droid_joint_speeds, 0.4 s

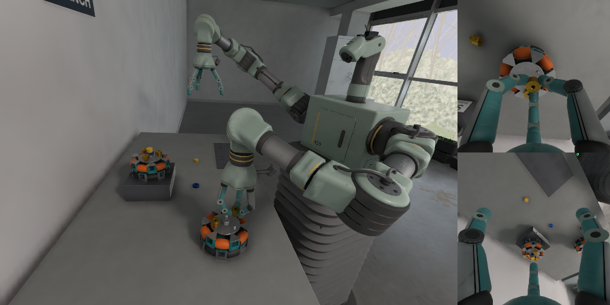R joints 142 53 -117 80 -119 142 59, 450 -412 364, 0 0 -100, 0 100 0, 142, tips 0 -82 147, 71 41 147, -71 41 147. L joints 86 24 -74 94 -141 131 133, 517 99 125, 0 0 -100, -38 93 0, 19, tips 0 17 146, 16 -9 146, -15 -9 146. Torso joints 339. Base. Camera 756 522 513, -40 -82 -41, -91 41 7

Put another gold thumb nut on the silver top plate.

[0.00, 0.01, 0.00, 0.01, 0.00, 0.00, 0.01, 0.00, 0.000, 0.000, 0.000, 0.000, 0.000, 0.000, 0.000, 0.000, 0.000, -0.04, 0.03, -0.03, 0.01, 0.01, -0.07, 0.20, 0.97, 0.000, 0.000, 0.000, 0.000, 0.000, 0.000, 0.000, 0.000, 0.000, 0.002, 0.000, 0.000, 0.000]
